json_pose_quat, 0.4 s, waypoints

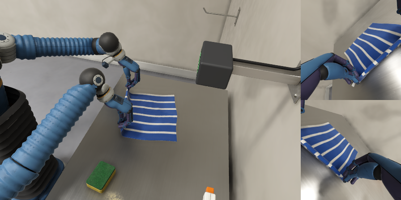R 772 23 68, -5 -1 -100, 98 18 -6, 0, tips 14 36 144, 24 47 142, 5 43 142, -10 42 138. L 726 267 69, -5 -1 -100, -98 -19 5, 0, tips 15 -31 144, 23 -45 142, 6 -44 142, -10 -42 138. Camera 1011 -545 747, -15 73 -67, 97 25 5
{"right": {"position": [0.772, 0.023, 0.068], "rotation": [0.017, -0.638, -0.769, 0.022], "gripper": 0.000, "thumb": [0.014, 0.036, 0.144], "index": [0.024, 0.047, 0.142], "middle": [0.005, 0.043, 0.142], "ring": [-0.010, 0.042, 0.138]}, "left": {"position": [0.726, 0.267, 0.069], "rotation": [0.019, 0.770, -0.637, -0.016], "gripper": 0.000, "thumb": [0.015, -0.031, 0.144], "index": [0.023, -0.045, 0.142], "middle": [0.006, -0.044, 0.142], "ring": [-0.010, -0.042, 0.138]}}

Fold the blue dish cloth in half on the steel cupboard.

{"right": {"position": [0.789, 0.026, 0.084], "rotation": [0.024, -0.634, -0.772, 0.032], "thumb": [0.016, 0.049, 0.143], "index": [0.021, 0.040, 0.139], "middle": [0.005, 0.040, 0.141]}, "left": {"position": [0.742, 0.270, 0.082], "rotation": [0.029, 0.770, -0.637, -0.024], "thumb": [0.016, -0.046, 0.143], "index": [0.021, -0.038, 0.139], "middle": [0.006, -0.040, 0.140], "ring": [-0.010, -0.041, 0.138]}}
